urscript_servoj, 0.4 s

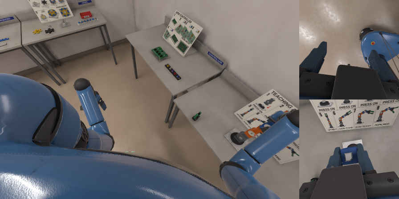R joints 31 19 108 -5 -95 7, 535 -515 1069, 40 -34 -85, -64 -77 1, 35. L joints 46 6 109 0 -115 -46, 345 489 954, 0 0 -100, 0 -100 0, 94. Torso joints 770. Base. Camera 95 23 1681, 49 18 -85, 34 -94 0
servoj([0.5481, 0.3231, 1.8788, -0.0841, -1.6530, 0.1171]) # right
rq_move(160) # right
servoj([0.8007, 0.1110, 1.8940, -0.0001, -2.0053, -0.8007]) # left
rq_move(0) # left
set_torso([0.770])
set_base([0.000, 0.000, 0.0000])

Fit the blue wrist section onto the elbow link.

servoj([0.5425, 0.2990, 1.8485, -0.0869, -1.5983, 0.1262]) # right
rq_move(255) # right
servoj([0.8004, 0.1117, 1.8924, -0.0003, -2.0048, -0.8004]) # left
set_base([0.000, 0.000, 0.0003])
